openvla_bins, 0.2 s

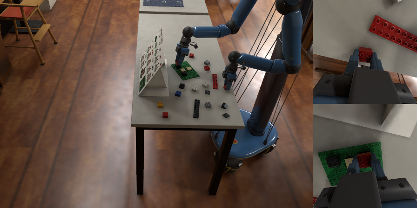R 155 -293 2036, -23 78 58, -41 -62 67, 31. L 459 -116 1902, -3 74 68, -12 -67 73, 30. Base. Camera 1203, 4 -74 -67

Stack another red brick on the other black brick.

128 129 129 128 128 128 0 128 128 128 128 128 128 0 128 128 128
